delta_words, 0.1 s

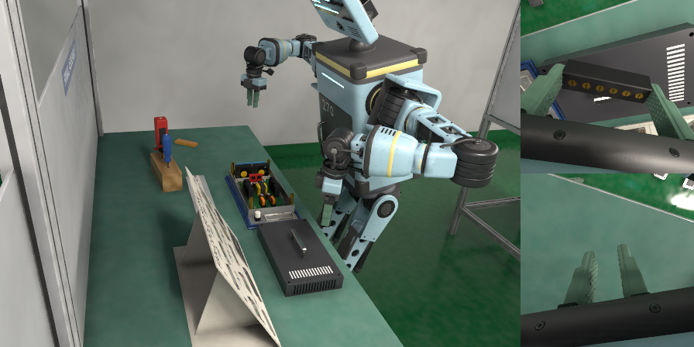R 3 624 1842, 0 100 -1, 72 -1 -69, 24. L 223 649 1034, -2 100 5, -22 4 -97, 89. Base. Camera 806, 3 46 89, 100 -6 0

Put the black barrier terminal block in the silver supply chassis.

R right 0 L left 26 down 19 away 40 tipaway 2 cw 14 tipleft 2 close 10
